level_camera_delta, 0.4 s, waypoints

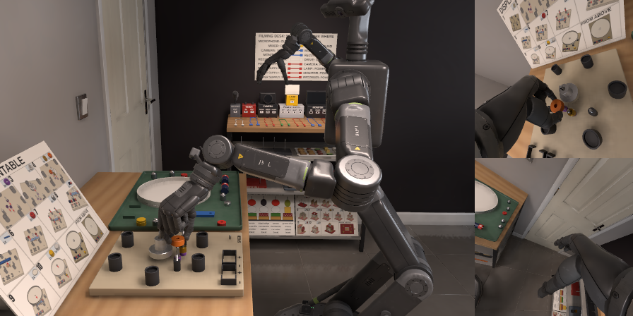R 150 170 1711, 0 100 0, -97 0 24, 96, tips 15 -12 123, 21 106 124, 4 106 125, -13 107 122, -28 104 102. L -136 443 850, 0 100 0, 87 0 50, 15, tips 15 -26 124, 15 -67 125, 7 -45 63, -10 -42 56, -22 -42 51. Base. Camera 524, 0 28 96, 100 -1 0

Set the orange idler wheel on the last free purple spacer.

R500500500500500500500 L499507500500500500485t501486497i502513496r500500500l500500500
